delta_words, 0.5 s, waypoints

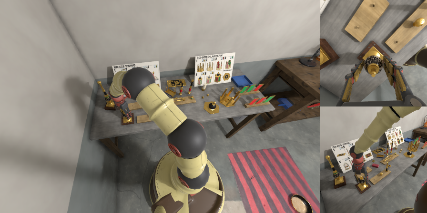R -279 834 519, 0 100 1, 83 0 -56, 66. Camera 916, 0 81 58, 100 0 0

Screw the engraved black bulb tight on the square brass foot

R away 1 ccw 1 close 17
